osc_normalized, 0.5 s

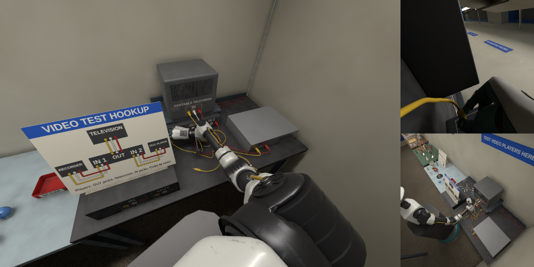R 608 -255 49, 73 28 -63, 18 80 57, 0, tips 15 37 125, 16 59 126, 7 44 66, -10 42 58, -22 41 53. Base. Head -38 45. Camera 67 -55 669, 53 -43 -73, -62 -79 1

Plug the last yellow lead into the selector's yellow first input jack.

[0.042, -0.007, 0.001, 0.000, 0.000, 0.000, 1.00, 0.000, 0.000, 0.000, 0.000, 0.000, 0.000, 0.000, 0.000, 0.000, 0.000, 0.000, 0.000, 0.000, 0.000, 0.000, 0.000, 0.000, 0.000, 0.000, 0.000]
